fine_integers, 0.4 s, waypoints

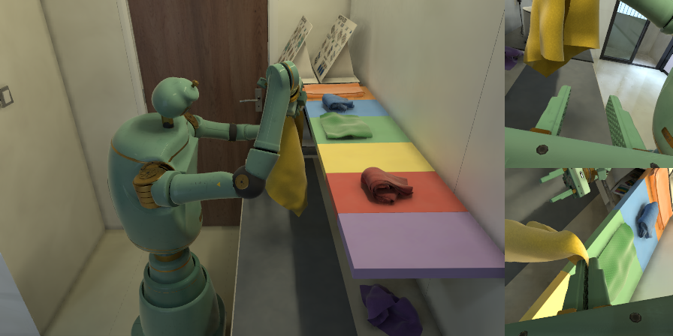R 513 -77 1354, 25 67 -70, 25 65 72, 2. L 454 101 1088, -14 -97 -17, -99 14 0, 44. Base. Camera 412 -1181 1767, -3 87 -49, 100 2 -3
51277,-7719,135387,4992,27336,11543,220,45373,10056,108759,12233,-14066,10224,4353,0,0,0

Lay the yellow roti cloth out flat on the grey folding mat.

51477,-7715,135387,3077,28080,11812,304,44578,9839,108759,12008,-14196,10028,4468,13,44,-1
